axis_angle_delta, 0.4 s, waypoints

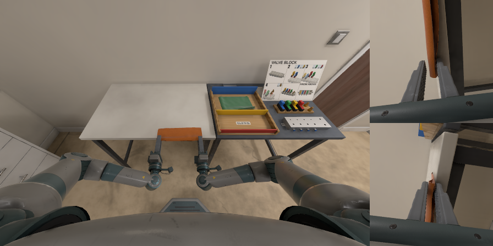R 535 -98 -2, 100 1 -4, -4 0 -100, 15. L 535 162 3, 100 0 -3, -3 -1 -100, 22. Base. Head 0 52. Camera 129 0 688, 61 0 -79, 0 -100 0

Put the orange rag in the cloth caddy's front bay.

right gripper: 0.7
left position: 0.0 -0.1 0.0; gripper: 0.0
base: 0.0 0.0 0.0
head: 0.1 0.0
